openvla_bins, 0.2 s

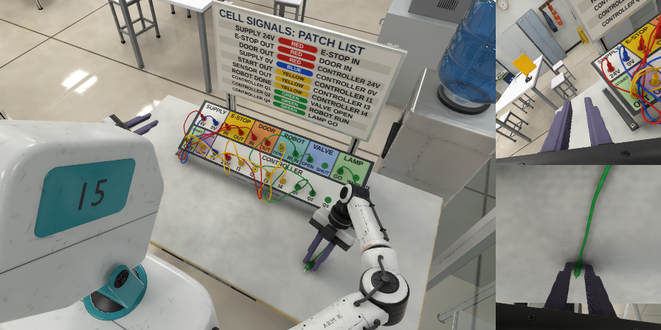R 193 297 995, -36 82 44, 72 55 -43, 24. L -338 -156 1144, 44 -44 78, 71 70 0, 23. Base. Camera 981, 0 -62 -79

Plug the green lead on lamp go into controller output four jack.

128 128 128 128 128 128 0 128 128 128 128 128 128 46 128 128 128
